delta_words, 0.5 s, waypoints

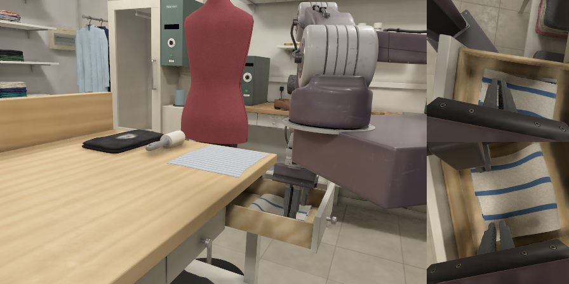R 283 392 926, -14 95 -27, -89 0 46, 10. L 220 392 802, -10 98 -17, -85 1 53, 6. Camera 1154, 1 22 97, 100 -4 0

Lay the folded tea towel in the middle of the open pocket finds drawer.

R right 11 up 102 near 7 tipaway 0 open 34 L right 11 up 102 near 7 tipaway 0 open 54
